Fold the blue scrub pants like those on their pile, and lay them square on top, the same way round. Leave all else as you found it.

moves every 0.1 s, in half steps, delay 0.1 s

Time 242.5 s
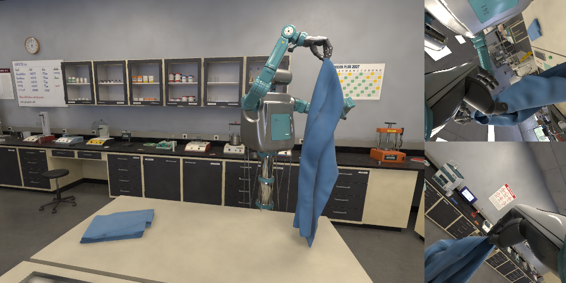C510 R641439505543587476586452483000t514537625i521547625m502547626e567471526 L675501543456521413590515459046t515484625i521423625m504422625e739513638

hold
hold
hold
hold
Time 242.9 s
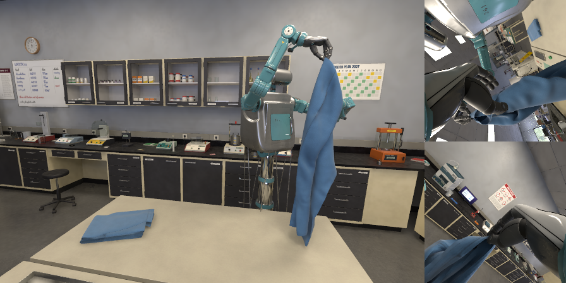C510 R641439505543587476586452483000t514537625i521547625m502547626e567471526 L675501543456521413590515459046t515484625i521423625m504422625e739513638

hold
hold
hold
hold
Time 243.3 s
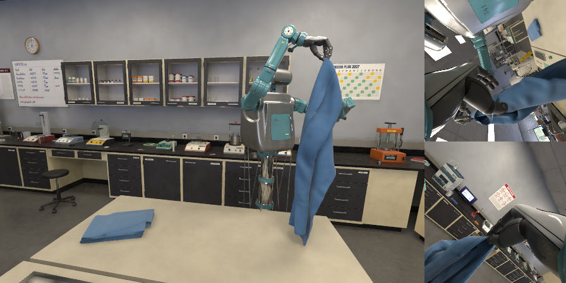C510 R641439505543587476586452483000t514537625i521547625m502547626e567471526 L675501543456521413590515459046t515484625i521423625m504422625e739513638

hold
hold
hold
hold
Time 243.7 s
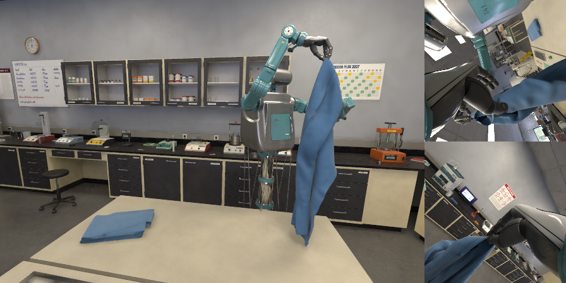C510 R641439505543587476586452483000t514537625i521547625m502547626e567471526 L675501543456521413590515459046t515484625i521423625m504422625e739513638

hold
hold
hold
hold
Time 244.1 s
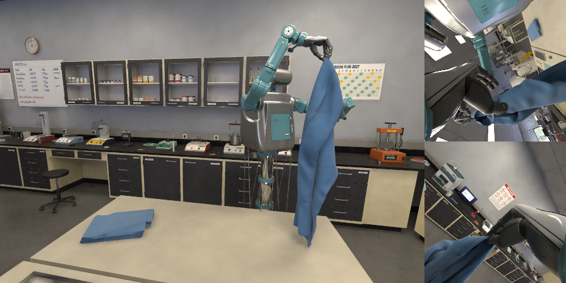C510 R641439505543587476586452483000t514537625i521547625m502547626e567471526 L675501543456521413590515459046t515484625i521423625m504422625e739513638

hold
hold
hold
hold
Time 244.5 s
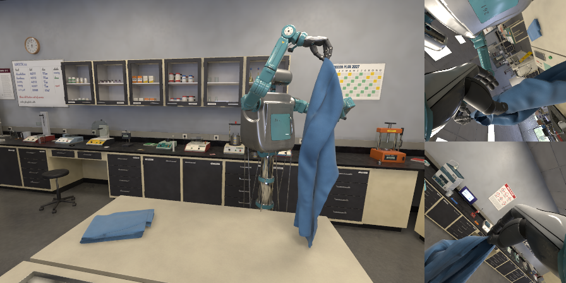C510 R641439505543587476586452483000t514537625i521547625m502547626e567471526 L675501543456521413590515459046t515484625i521423625m504422625e739513638

hold
hold
hold
hold
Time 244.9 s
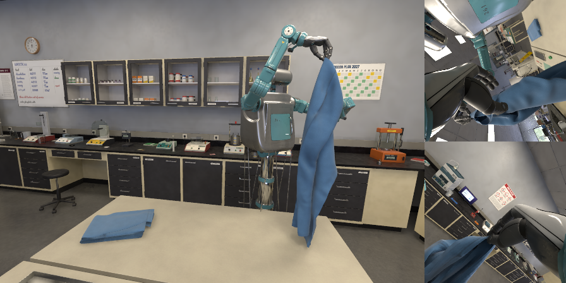C510 R641439505543587476586452483000t514537625i521547625m502547626e567471526 L675501543456521413590515459046t515484625i521423625m504422625e739513638

hold
hold
hold
hold
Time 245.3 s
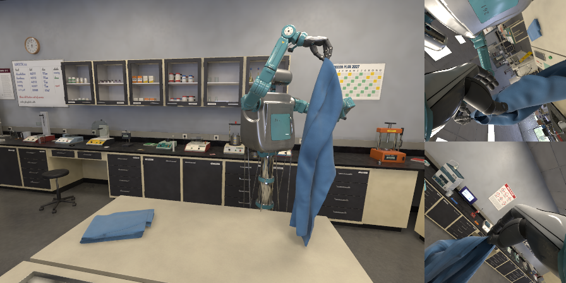C510 R641439505543587476586452483000t514537625i521547625m502547626e567471526 L675501543456521413590515459046t515484625i521423625m504422625e739513638

hold
hold
hold
hold
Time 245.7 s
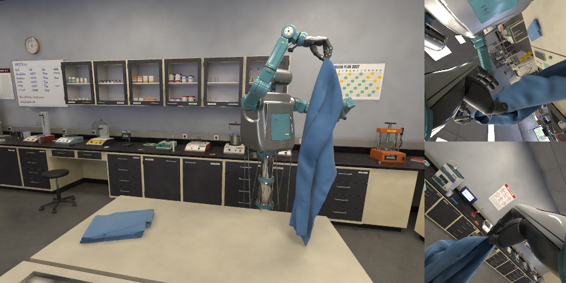C510 R641439505543587476586452483000t514537625i521547625m502547626e567471526 L675501543456521413590515459046t515484625i521423625m504422625e739513638

hold
hold
hold
hold
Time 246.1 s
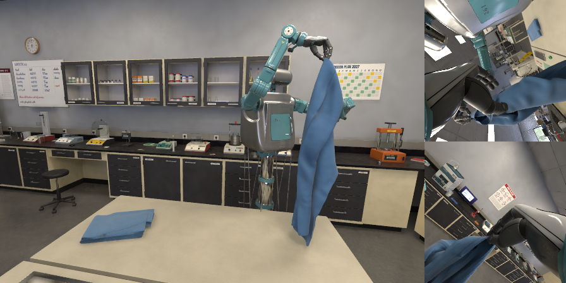C510 R641439505543587476586452483000t514537625i521547625m502547626e567471526 L675501543456521413590515459046t515484625i521423625m504422625e739513638

hold
hold
hold
hold
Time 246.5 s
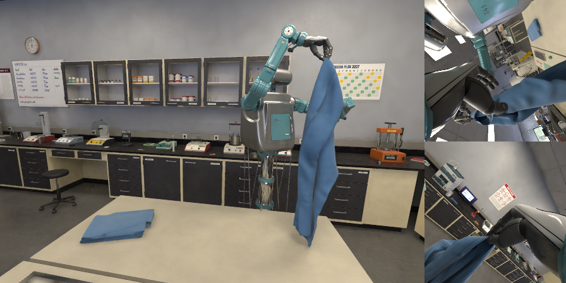C510 R641439505543587476586452483000t514537625i521547625m502547626e567471526 L675501543456521413590515459046t515484625i521423625m504422625e739513638

hold
hold
hold
hold
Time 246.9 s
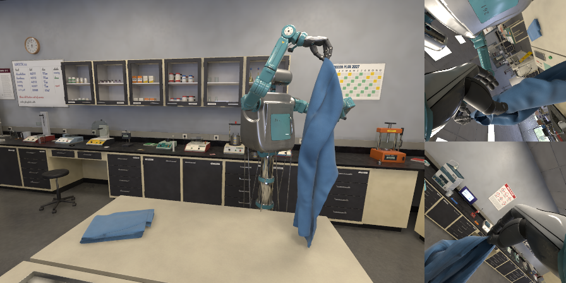C510 R641439505543587476586452483000t514537625i521547625m502547626e567471526 L675501543456521413590515459046t515484625i521423625m504422625e739513638

hold
hold
hold
hold
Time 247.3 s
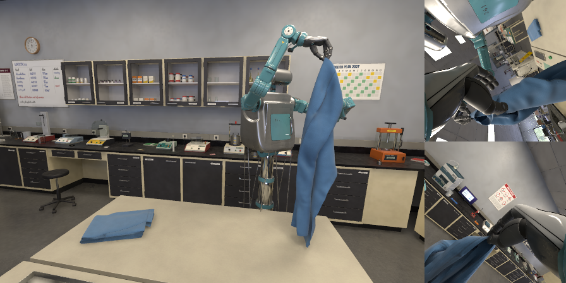C510 R641439505543587476586452483000t514537625i521547625m502547626e567471526 L675501543456521413590515459046t515484625i521423625m504422625e739513638

hold
hold
hold
hold
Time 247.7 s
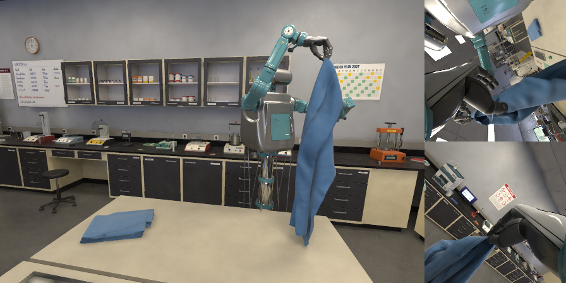C510 R641439505543587476586452483000t514537625i521547625m502547626e567471526 L675501543456521413590515459046t515484625i521423625m504422625e739513638

hold
hold
hold
hold
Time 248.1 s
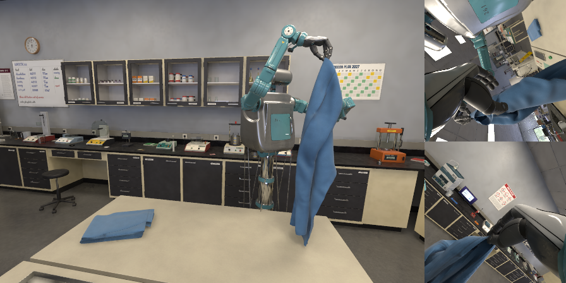C510 R641439505543587476586452483000t514537625i521547625m502547626e567471526 L675501543456521413590515459046t515484625i521423625m504422625e739513638

hold
hold
hold
hold
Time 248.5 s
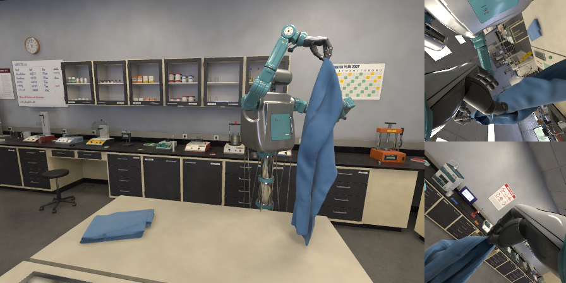C510 R641439505543587476586452483000t514537625i521547625m502547626e567471526 L675501543456521413590515459046t515484625i521423625m504422625e739513638

hold
hold
hold
hold
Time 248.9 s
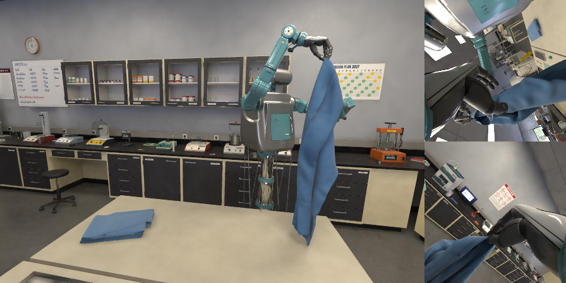C510 R641439505543587476586452483000t514537625i521547625m502547626e567471526 L675501543456521413590515459046t515484625i521423625m504422625e739513638

hold
hold
hold
hold
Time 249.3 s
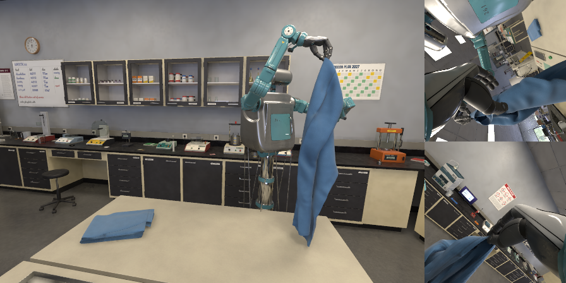C510 R641439505543587476586452483000t514537625i521547625m502547626e567471526 L675501543456521413590515459046t515484625i521423625m504422625e739513638

hold
hold
hold
hold
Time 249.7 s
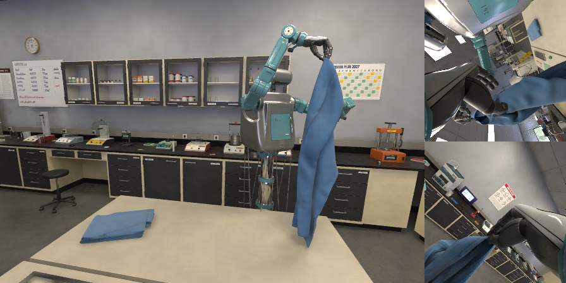C510 R641439505543587476586452483000t514537625i521547625m502547626e567471526 L675501543456521413590515459046t515484625i521423625m504422625e739513638

hold
hold
hold
hold
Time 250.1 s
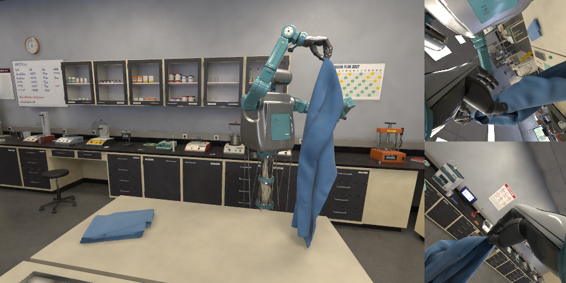C510 R641439505543587476586452483000t514537625i521547625m502547626e567471526 L675501543456521413590515459046t515484625i521423625m504422625e739513638

hold
hold
hold
hold
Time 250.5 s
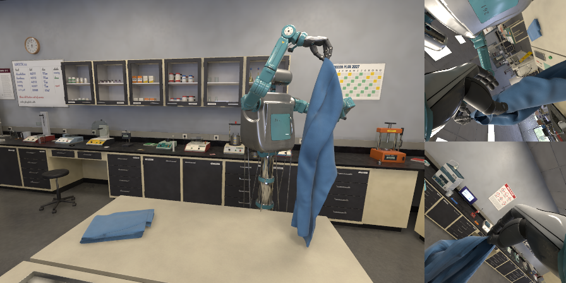C510 R641439505543587476586452483000t514537625i521547625m502547626e567471526 L675501543456521413590515459046t515484625i521423625m504422625e739513638

hold
hold
hold
hold
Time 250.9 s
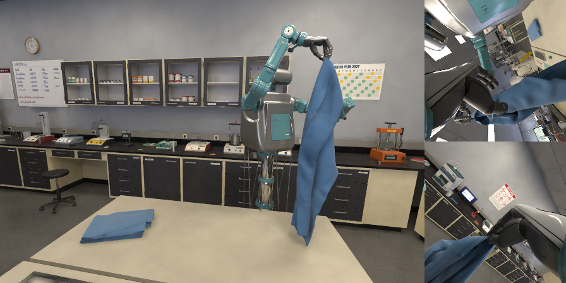C510 R641439505543587476586452483000t514537625i521547625m502547626e567471526 L675501543456521413590515459046t515484625i521423625m504422625e739513638

hold
hold
hold
hold
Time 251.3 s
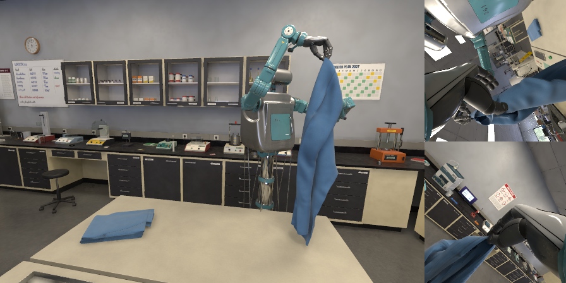C510 R641439505543587476586452483000t514537625i521547625m502547626e567471526 L675501543456521413590515459046t515484625i521423625m504422625e739513638

hold
hold
hold
hold
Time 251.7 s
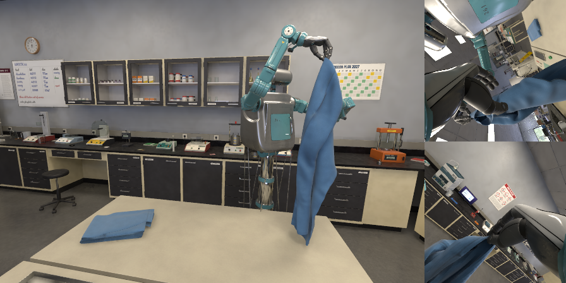C510 R641439505543587476586452483000t514537625i521547625m502547626e567471526 L675501543456521413590515459046t515484625i521423625m504422625e739513638

hold
hold
hold
hold
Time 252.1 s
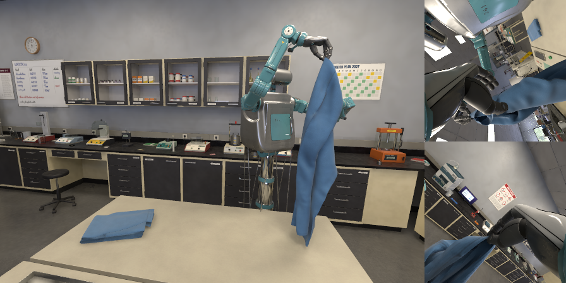C510 R641439505543587476586452483000t514537625i521547625m502547626e567471526 L675501543456521413590515459046t515484625i521423625m504422625e739513638

hold
hold
hold
R498498501500504500500 L500502500t500498500i500502500m500502500
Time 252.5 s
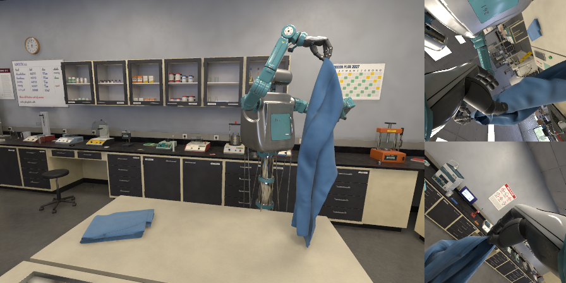C510 R641439505543587476586452483000t514537625i521547625m502547626e567471526 L675501543456521413590515459046t515484625i521423625m504422625e739513638

R500498503499508498500 L502504499500502500500m500501500
R500498503499512498500 L502506499t501488498i500507499m500504499
R500498500499512498500 L503506500500502500500t500496500i500504500m500504500
R500498503499514498500 L503506500t500492499i500505500
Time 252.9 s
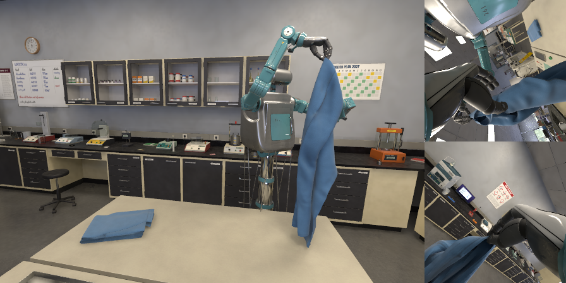C510 R641439505542587473585452478000t514537625i521547625m502547626e567472526 L675502543455521413589516458041t515481624i521425625m504424625e739513638

R500498503499516498500 L502506499500502500500t499503501i500500501m500501501
R500498503499516498500 L502506499m500501500
R500498503500516497500 L503506498500502500500
R501500502500518497500 L503508498500504500500
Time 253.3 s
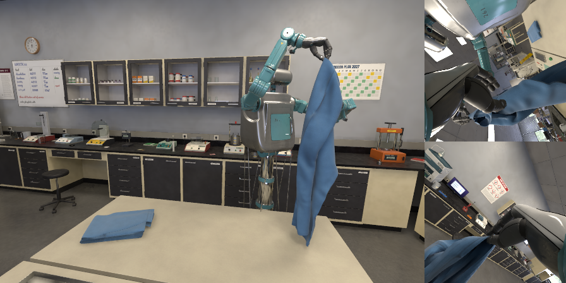C510 R641439505540586468581451470000t514537625i521547625m502547626e566472526 L675504543454521414589516457035t515478624i521428626m504427626e738514637

R501500502499518498500 L503510498
R501500502499518498500 L503510498500504500500
R501500504499520498500 L504508499
R501500504499520498500 L503508500500502500500e493514495
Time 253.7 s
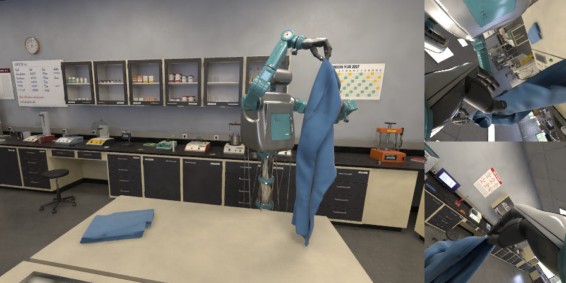C510 R641439505537585462575449458000t514537625i521547625m502547626e566471526 L676506542452521415588516454036t515479625i521428626m504428625e737516636

R500500503499520498500 L503508498500502500500e492516493
R500502503499522498500 L503510498500504500500e492514493
R501502502500522497500 L503510498500504500500
R502502503500522497500 L503512498500504500500
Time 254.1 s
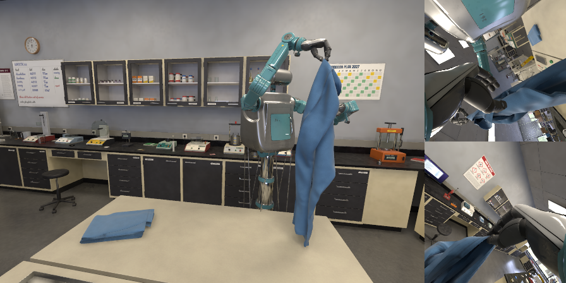C510 R641440505532584456567448447000t514537625i521547625m502547626e567469527 L677508542450521416586516452036t515479625i521428626m504428625e736518635

R501502502499522498500 L503512498
R500502503499522498500 L504510499500504500500
R500504503499522498500 L504510499
R502504503499524498500 L503510498500504500500
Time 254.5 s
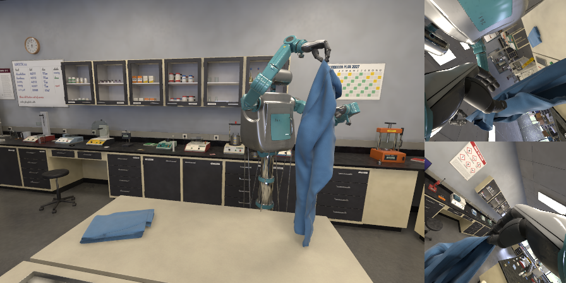C510 R641441505526584452557446438000t514537625i521547625m502547626e569468527 L678510541448521417585516450036t515479625i521428626m504428625e735520634

R502504503499524498500 L503510498
R501504502499522498500 L505510496499504498500e491512492
R501504502499522498500 L503510498e490516490
R501504502499522498500e506482508 L503510498500504500500e491512492
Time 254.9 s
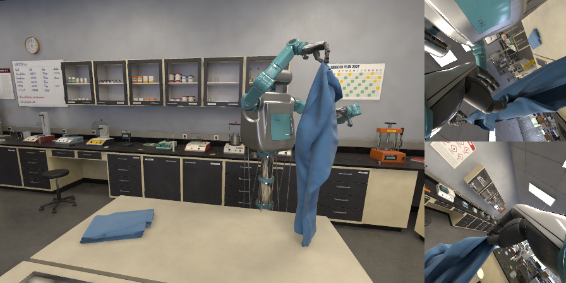C510 R641442505519583447545445429000t514537625i521547625m502547626e573466528 L678512541446521419584515448036t515479625i521428626m504428625e733522632

R501506502499522498500e499474511 L504510499
R500504503498522497500e497472512 L503510498500504500500
R500506503500520497500e499474511 L502510499
R501508502500516497500e499480508 L503508498500502500500
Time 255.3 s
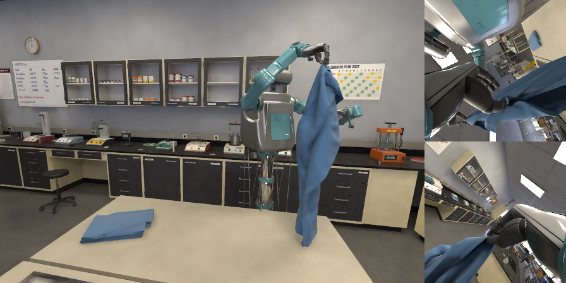C510 R641444505512582444532443424000t514537625i521547625m502547625e572460531 L679514540444521420583515446036t515479625i521428626m504428625e732523631

R501510502500512500500e498486507 L503510498502502499500
R501514502500508500500e495494504 L503510498502504499500
R501520502500506500500e493498501 L503508498
R498524501500504500500e492500499 L502508499500502500500
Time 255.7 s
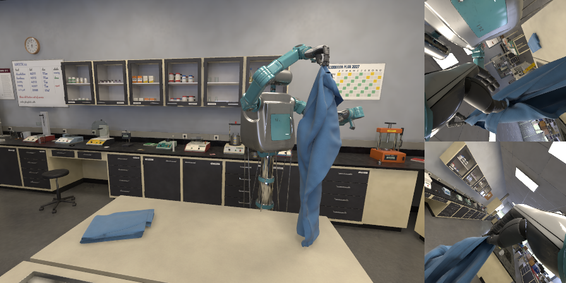C510 R641447505508582443525444421000t514537625i521547625m502547625e572459532 L680516540442522422581515444036t515479625i521428626m504428625e732523630

R498524501500504500500e492500499 L502508499500502500500e492510493
R501524502500504500500e494500499 L502508499500504500500e488514491
R501524502500504500500e494500499 L502508499e489512493
R500526500501504502500e494500499 L504508499500502500500e493508495
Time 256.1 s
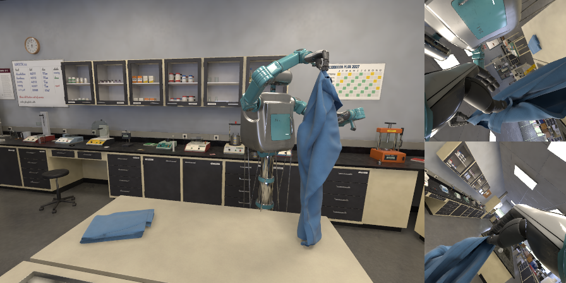C510 R641452505506582443523443421000t514537625i521547625m502547625e570459531 L680518540440522423580515442036t515479625i521428626m504428625e730525629

R500524500501504502500e496498501 L504504499
R500520503500504500500e496496501 L502504499500502500500
R500516503500504500500e496496501 L502504499
R498510501e497496502
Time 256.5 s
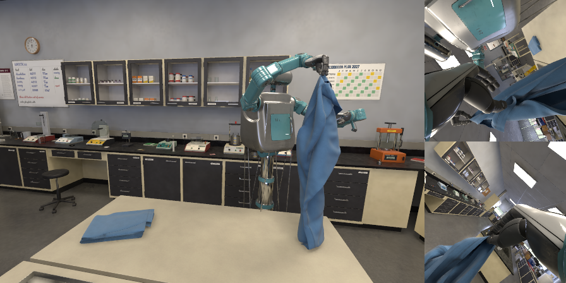C510 R641457506504582443521443420000t514537625i521547625m502547625e569458531 L680519539439522424579515441036t515479625i521428626m504428625e729526628

hold
hold
hold
hold
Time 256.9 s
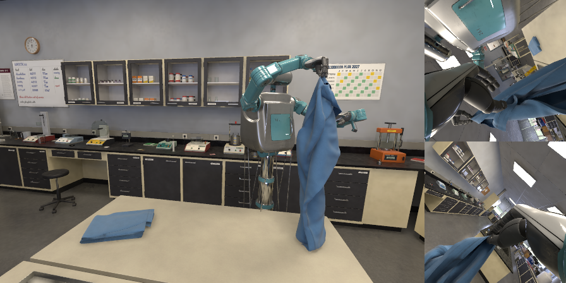C510 R641458505504582443520444420000t514537625i521547625m502547625e569458531 L681519539439522424579515441036t515479625i521428626m504428625e729526628

hold
hold
hold
hold
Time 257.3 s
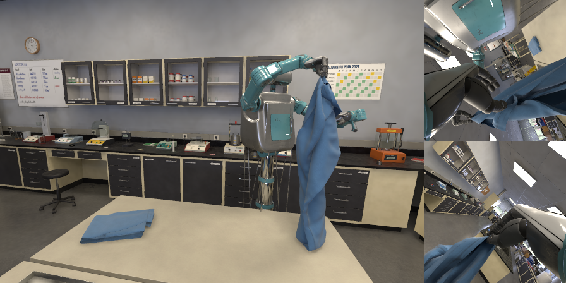C510 R641458505504582443520444420000t514537625i521547625m502547625e569458531 L681519539439522424579515441036t515479625i521428626m504428625e729526628

hold
hold
hold
hold
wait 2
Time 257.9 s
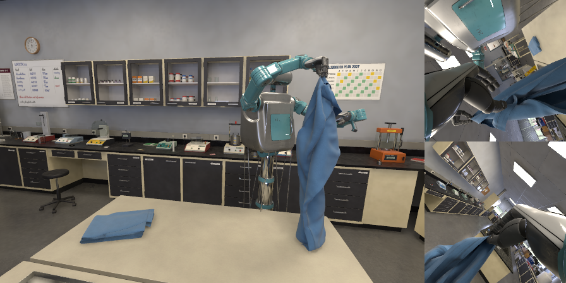C510 R641458505504582443520444420000t514537625i521547625m502547625e569458531 L681519539439522424579515441036t515479625i521428626m504428625e729526628

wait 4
L498502501503500500500
L498504501506500501500
L497504500508498501500
L497506500514498502500
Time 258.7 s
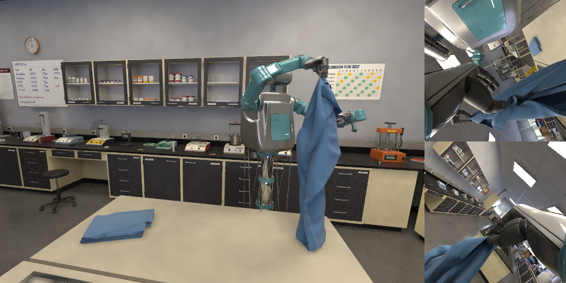C510 R641458505504582443520444420000t514537625i521547625m502547625e569458531 L680520539439524424579517442036t515479625i521428626m504428625e729526628

L497510502520496502500
L495512504522496503500e497504500
L494514502525496503500e496506498
L493514501531494504500e496504498
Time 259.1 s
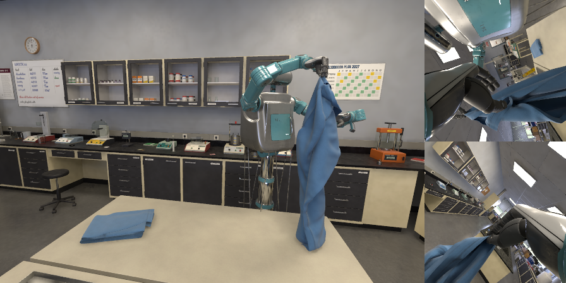C510 R641458505504582443520444420000t514537625i521547625m502547625e569458531 L680522540441533427581526447036t515479625i521428626m504428625e729526628

L491516502534492504500e499502498
L491516505537492504500e497504500
L491518505541490506500e497504500
L491516505543490507500e498502497
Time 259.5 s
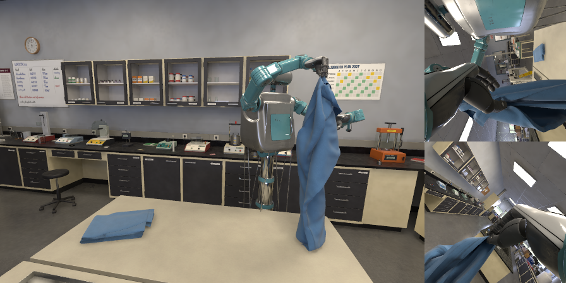C510 R641458505504582443520444420000t514537625i521547625m502547625e569458531 L678526540443550434582541460036t515479625i521428626m504428625e729527628

L488518504546488507500e498502497
L487518506550486509500e498502497
L487518506553484509500e497504500
L487516506554482511500e496506498
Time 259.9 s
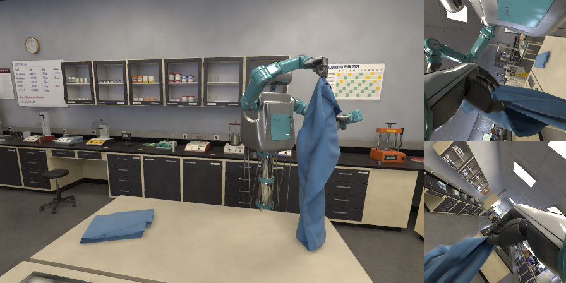C510 R641458505504582443520444420000t514537625i521547625m502547625e569458531 L676531542446567450582555485036t515479625i521428626m504428625e728527627

L485514507556482512500e496504498
L484512505557480514500e497502500
L485512504558478513500e497504500
L482510504560476514500e496506498
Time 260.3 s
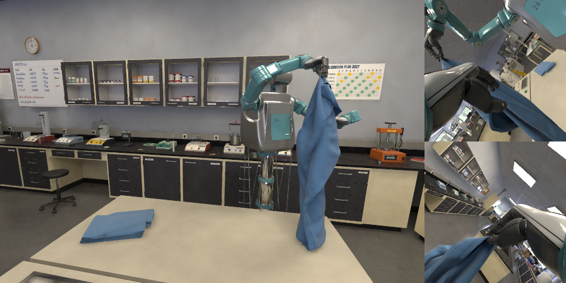C510 R641458505504582443520444420000t514537625i521547625m502547625e569458531 L672534544445579472576561521036t515479625i521428626m504428625e727528627

L481508502561474516500e496504498
L480506500560472519500e497504500
L480504498560470519500e497504500
L480502498560470521500e496506498
